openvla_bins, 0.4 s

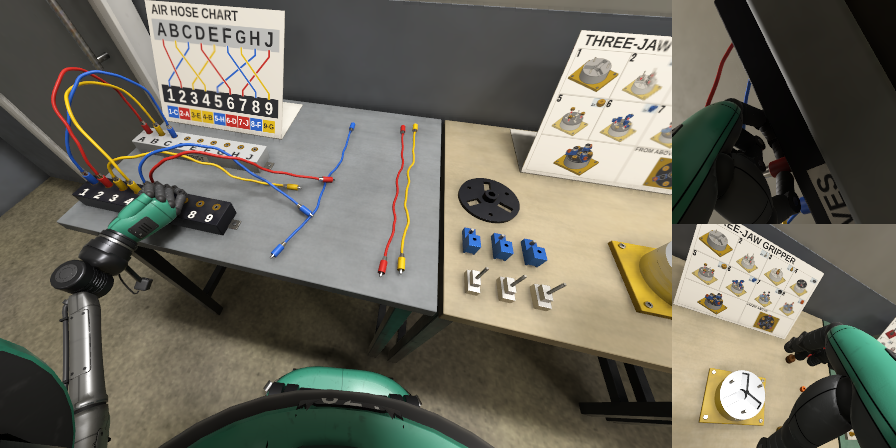R 520 -77 111, 1 57 82, 58 -68 46, 96, tips 15 -12 123, 21 106 124, 4 106 125, -13 107 122, -28 104 102. L -380 -80 559, -30 -76 58, -94 34 -4, 2, tips 17 -34 106, 21 -57 108, 7 -45 63, -10 -43 56, -23 -42 51. Base. Head 5 48. Camera 474, -1 -58 -82

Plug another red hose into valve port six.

128 128 128 128 128 128 255 128 128 128 128 128 128 128 128 128 128 128 128 128 128 128 127 129 128 128 128 128 0 130 121 123 129 134 122 128 128 128 128 128 128 128 128 128 128 128 128 128 128
